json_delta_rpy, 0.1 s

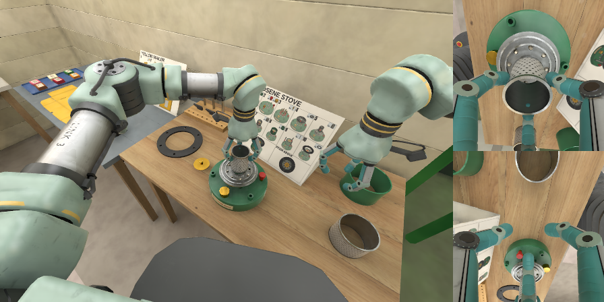R 441 -220 259, 0 0 -100, -69 72 0, 52, tips 0 -34 147, 29 17 146, -30 17 146. L 524 51 194, -1 1 -100, 98 21 -1, 57, tips 0 35 146, 32 -19 146, -32 -19 146. Base. Camera 106 13 638, 68 14 -72, 20 -98 0

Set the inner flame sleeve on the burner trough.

{"left": {"position": {"x": 0.1, "y": 0.4, "z": -0.5}, "grip": 0.30}}
